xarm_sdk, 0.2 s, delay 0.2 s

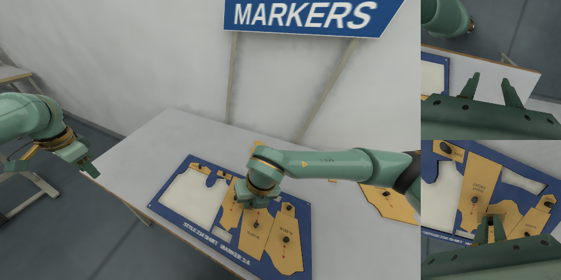R 361 -123 67, 0 0 -100, 11 -99 0, 12. L 423 381 157, 0 0 -100, 44 90 0, 49. Base. Camera 171 1 524, 73 1 -68, 1 -100 0
right.set_servo_cartesian([360.6, -123.5, 66.9, 179.7, -0.1, 6.6])
right.set_gripper_position(95)
left.set_servo_cartesian([422.7, 381.2, 156.7, -180.0, 0.0, 154.1])
left.set_gripper_position(377)
base.move(0.0, 0.0, 0.0)

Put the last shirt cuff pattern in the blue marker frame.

right.set_servo_cartesian([317.3, -67.6, 66.1, 180.1, 0.4, -3.9])
right.set_gripper_position(0)
